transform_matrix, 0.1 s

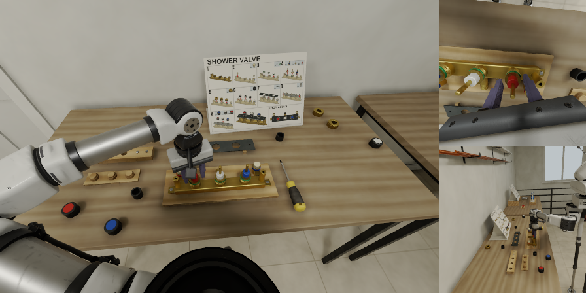R 583 37 85, 0 0 -100, -29 96 0, 42. Base. Head -6 47. Camera 249 -8 565, 68 -7 -73, -10 -100 0
matrix: -0.956 -0.295 0.000 0.583 -0.295 0.956 0.000 0.037 0.000 0.000 -1.000 0.085; gripper: 0.042
base: 0.000 0.000 0.000
head: -0.099 0.819

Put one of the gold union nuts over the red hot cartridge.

matrix: -0.956 -0.295 0.000 0.583 -0.295 0.956 0.000 0.037 -0.001 0.000 -1.000 0.091
